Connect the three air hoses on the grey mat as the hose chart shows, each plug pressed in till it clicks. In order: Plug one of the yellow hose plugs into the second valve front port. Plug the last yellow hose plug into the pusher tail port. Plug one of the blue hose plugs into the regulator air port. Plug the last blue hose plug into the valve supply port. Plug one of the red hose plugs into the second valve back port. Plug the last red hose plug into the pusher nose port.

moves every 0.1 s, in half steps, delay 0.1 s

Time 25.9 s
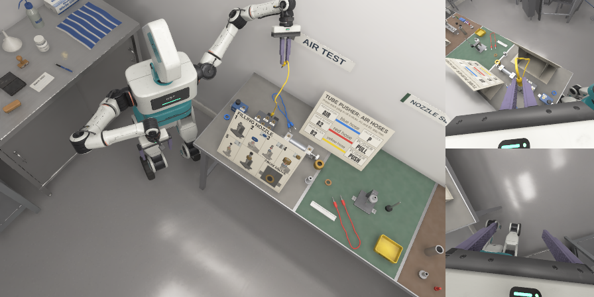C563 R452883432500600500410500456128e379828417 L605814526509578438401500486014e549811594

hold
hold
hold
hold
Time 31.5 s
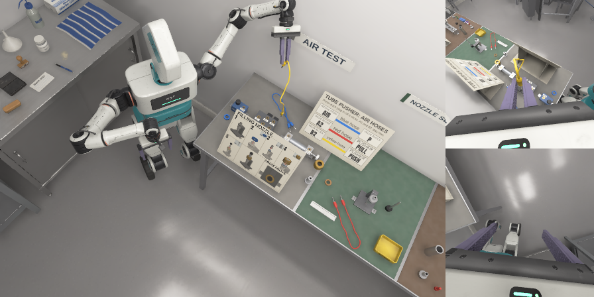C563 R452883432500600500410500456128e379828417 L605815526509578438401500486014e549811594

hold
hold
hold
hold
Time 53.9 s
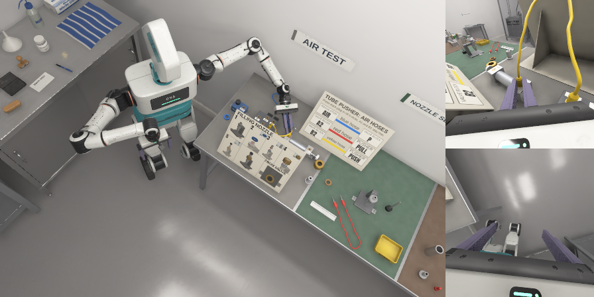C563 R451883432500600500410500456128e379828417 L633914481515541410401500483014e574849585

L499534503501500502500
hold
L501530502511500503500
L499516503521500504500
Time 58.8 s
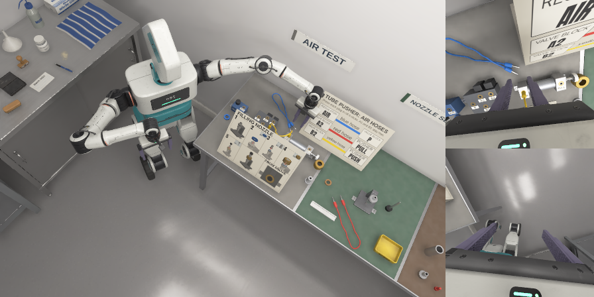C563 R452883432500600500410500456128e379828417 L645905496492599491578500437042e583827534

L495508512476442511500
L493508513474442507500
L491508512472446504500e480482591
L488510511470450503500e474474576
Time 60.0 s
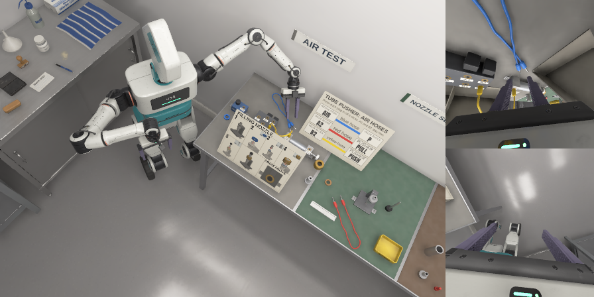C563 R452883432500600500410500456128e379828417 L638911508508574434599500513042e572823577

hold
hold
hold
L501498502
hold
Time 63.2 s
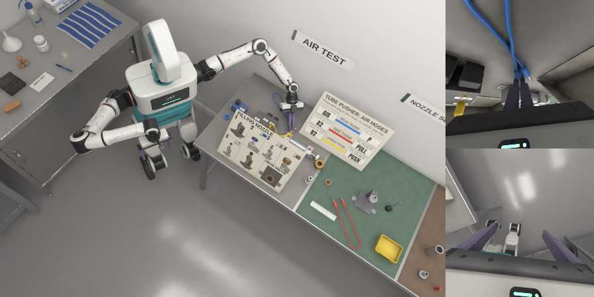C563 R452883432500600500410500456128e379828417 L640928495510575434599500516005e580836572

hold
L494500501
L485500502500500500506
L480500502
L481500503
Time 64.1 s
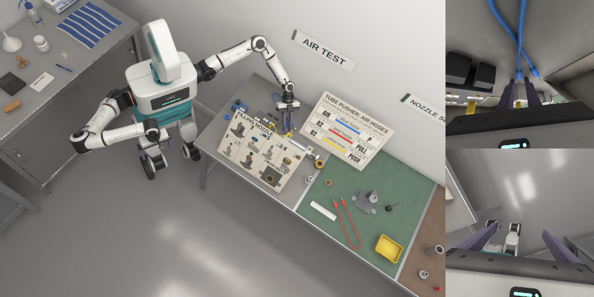C563 R452883432500600500410500456128e379828417 L634927495511574434599500516026e578832573

hold
hold
L498500501
hold
hold
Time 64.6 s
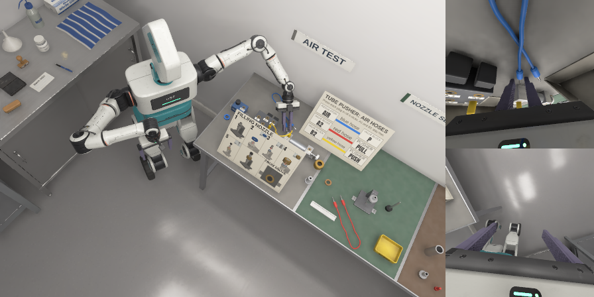C563 R452883432500600500410500456128e379828417 L634927496510574434599500516026e578832573

hold
hold
hold
L499500498
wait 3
L501500506500508500500
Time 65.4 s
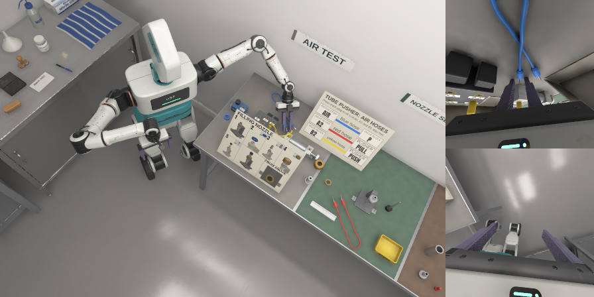C563 R452883432500600500410500456128e379828417 L634927495510575434599500516026e578832573

L503498514499516498497
L502498520497514499500
L497498524
L496500525500500500500
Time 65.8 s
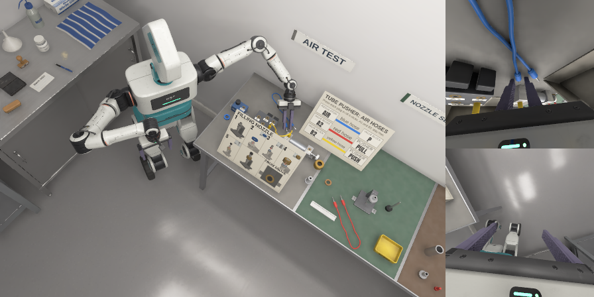C563 R452883432500600500410500456128e379828417 L635927499505574433600500507023e578834574

L497500527
L499500523
L500500516
L498504508
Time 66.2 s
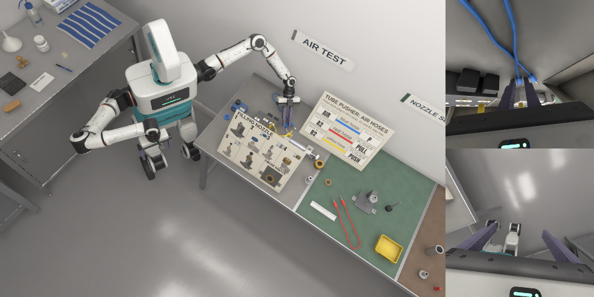C563 R452883432500600500410500456128e379828417 L634927504505574433600500508023e576832576

L499508503
hold
hold
L500506500501500502477
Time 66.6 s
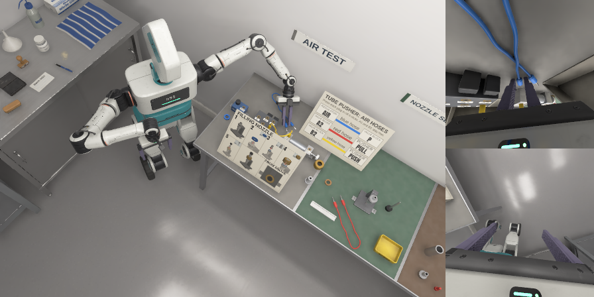C563 R451883432500600500410500456128e379828417 L634928505505574433600500508023e577832576

hold
hold
hold
hold
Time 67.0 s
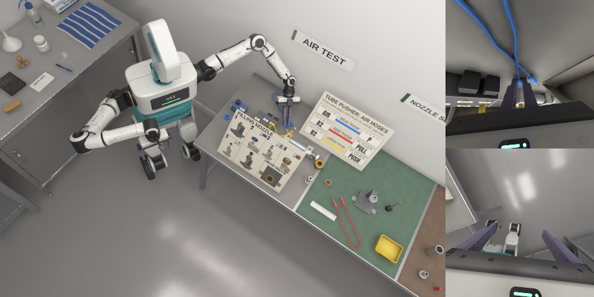C563 R452883432500600500410500456128e379828417 L634928505505574433600500508015e577832576

L499504498500500500500
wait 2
L497476499
L497446499502502499500
L488434500506516499500
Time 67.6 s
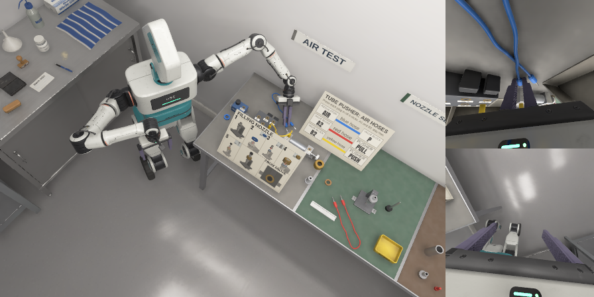C563 R452883432500600500410500456128e379828417 L634924505505574433600500508014e575828576

L476442502512532500500
L474456503516544500500
L472468504520550498500
L475474505520552496500
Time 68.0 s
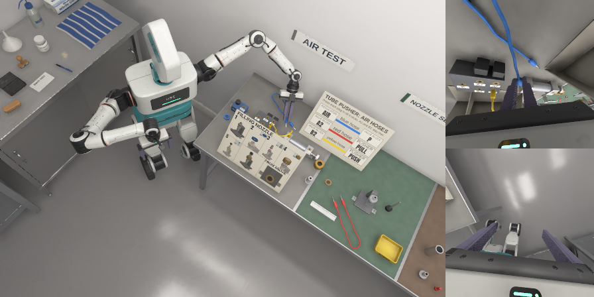C563 R452883432500600500410500456128e379828417 L630913505492579439599499486014e575824573

L479474507519554494500
L483476507518554492500
L486478508517552490500
L489478509516552487500
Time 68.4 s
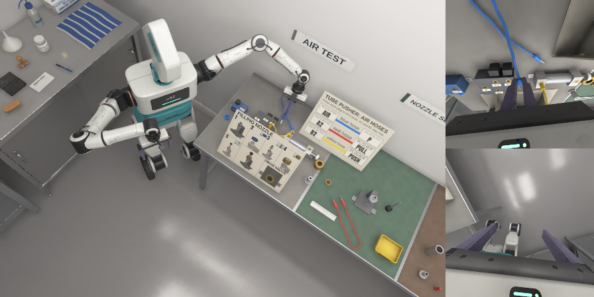C563 R452883432500600500410500456128e379828417 L625907507475588459586500448014e578823565

L491478509513552486500
L494480510513552486500
L497480511512552484500
L498482513511552483500
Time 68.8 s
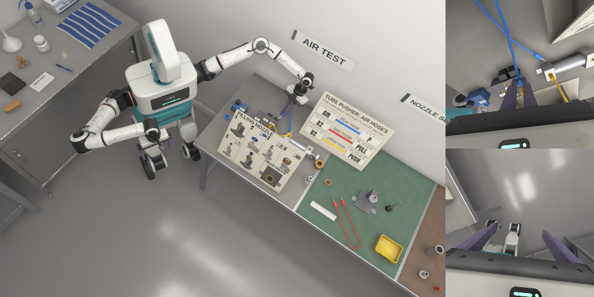C563 R452883432500600500410500456128e379828417 L623902509473595482554500416014e578819557

L498482513508552482500
L498484513505552481500
L501486513504552479500
L502486515502552478500
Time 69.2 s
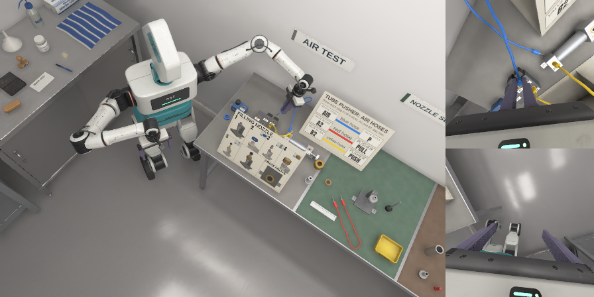C563 R452883432500600500410500456128e379828417 L623899512481598495522499402014e576814557

L499486514500552479500
L499488514498552480500
L499490514497552481500
L497492515495552482500
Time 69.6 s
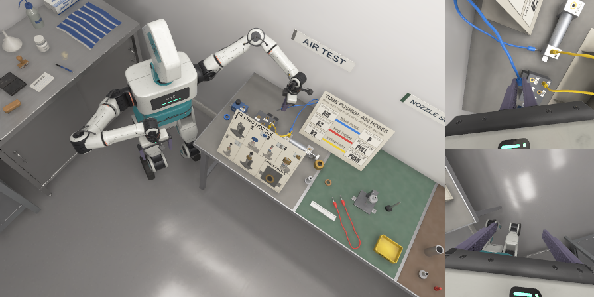C563 R452883432500600500410500456128e379828417 L623896515499600500476499403014e570810566

L495492516494552481500
L493492516490552483500
L490492515489552483500
L487496514488552486500
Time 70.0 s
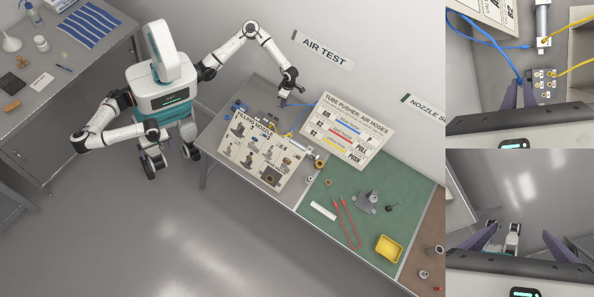C563 R452883432500600500410500456128e379828417 L622894518511599491440499420014e563810580

L484496513486552487500
L483498514484552488500
L478498514484552488500
L473498513483552491500
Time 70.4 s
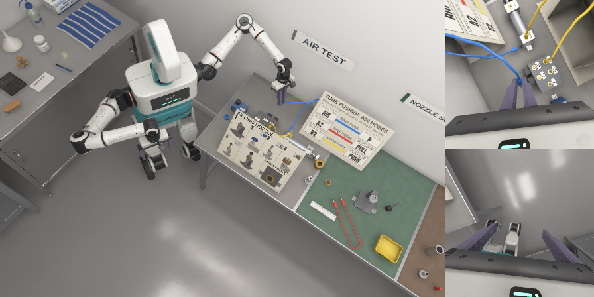C563 R452883432500600500410500456128e379828417 L619893521515596476416499446014e557814590

L467500511483552494500
L463502511482554496500
L457504513480554497500
L451504511479552500500
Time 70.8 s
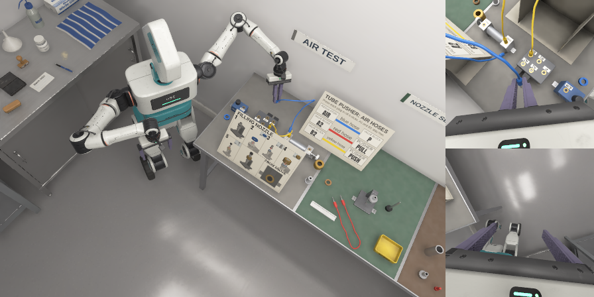C563 R452883432500600500410500456128e379828417 L612893524507591459401500483014e551823600

L446504510480554502500
L440506508481554503500
L433506507480554504500
L426506507481554506500
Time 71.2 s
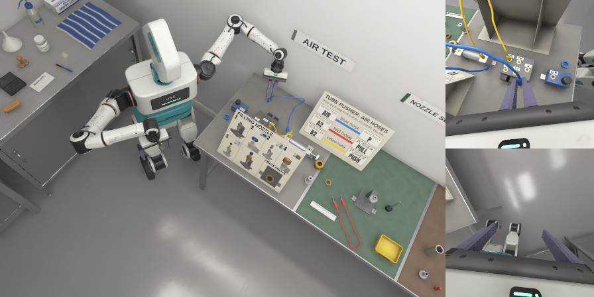C563 R452883432500600500410500456128e379828417 L600894526487583446403500523014e548833606

L416508505483554510500
L408510503483554511500
L406512504486552512500
L420510503490542510500
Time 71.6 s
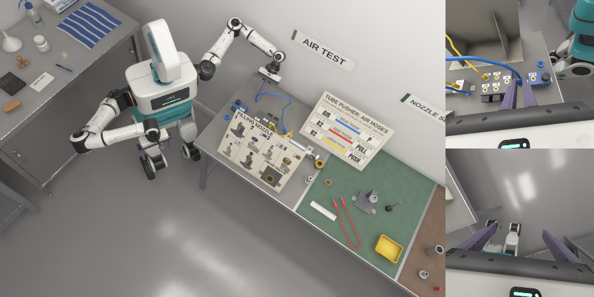C563 R452883432500600500410500456128e379828417 L582896528459573446420500560014e548839607

L439506502491530509500
L466502501496516505500
hold
L500500500500500500500
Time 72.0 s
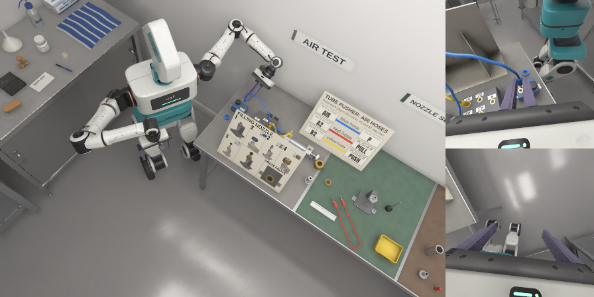C563 R452883432500600500410500456128e379828417 L568898528443567453437500577014e549841607

hold
hold
hold
hold
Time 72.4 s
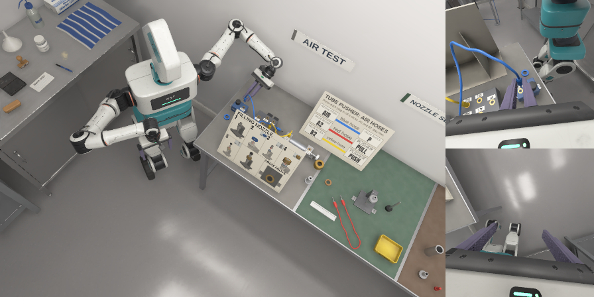C563 R452883432500600500410500456128e379828417 L568898528443567453436500577014e549841607

hold
L502510499
L503522496498500501500
L503526494
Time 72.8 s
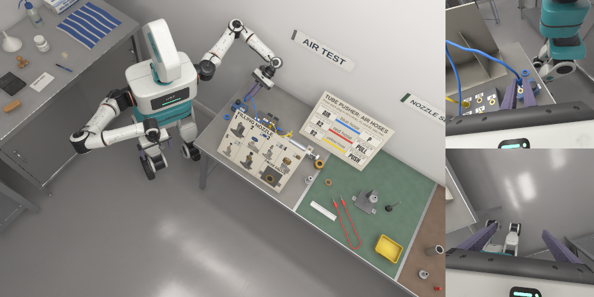C563 R452883432500600500410500456128e379828417 L569899528443567453436500577014e550841606

L503524496498500501500
L501522497
L502520499
L500516500
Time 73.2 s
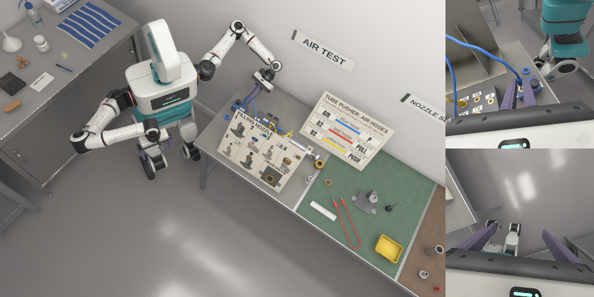C563 R452883432500600500410500456128e379828417 L569905527442566452437500577014e552842606

L500512500
L500512500
L500512500
L500514500499500503500
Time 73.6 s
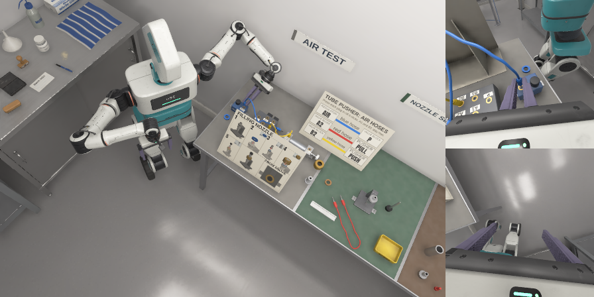C563 R452883432500600500410500456128e379828417 L569907527442566452436501577014e552842605

L500512500
L501508502
hold
hold
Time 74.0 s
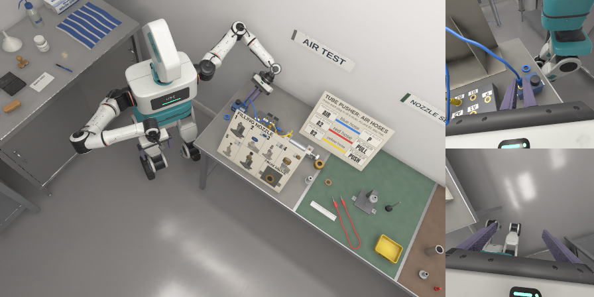C563 R452883432500600500410500456128e379828417 L569909527441565451436500577014e553843605

hold
L500512500500500500500
L499520498498500501500
L499522498497502504500
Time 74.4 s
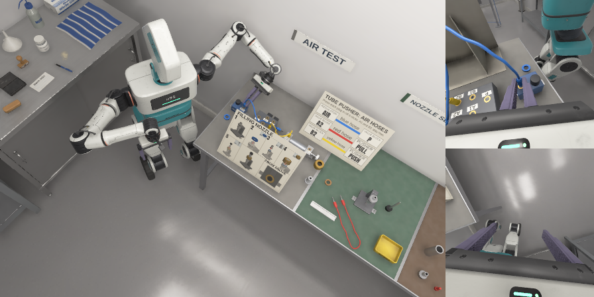C563 R452883432500600500410500456128e379828417 L569910527441564451436500577014e553843605

L499522498497502506500
L499528498497500506500
L499534498497500504500
L499532498
